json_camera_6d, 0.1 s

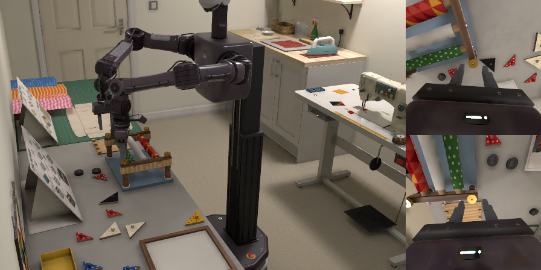R -453 -40 2079, -2 91 41, -90 16 -40, 42. L -328 74 1833, -1 91 41, 5 41 -91, 42. Base. Camera 997, 1 -91 -41
{"right": {"position": [-0.453, -0.040, 2.079], "rotation": [0.429, 0.376, -0.821, -0.903, 0.159, -0.399], "gripper": 0.042}, "left": {"position": [-0.328, 0.074, 1.833], "rotation": [0.998, -0.012, 0.053, 0.054, 0.407, -0.912], "gripper": 0.042}, "base": [0.000, 0.000, 0.000]}

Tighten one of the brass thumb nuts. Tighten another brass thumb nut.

{"right": {"position": [-0.452, -0.031, 2.084], "rotation": [0.429, 0.376, -0.821, -0.903, 0.160, -0.399], "gripper": 0.042}, "left": {"position": [-0.328, 0.083, 1.837], "rotation": [0.998, -0.012, 0.054, 0.054, 0.408, -0.911], "gripper": 0.042}, "base": [0.000, 0.000, 0.000]}
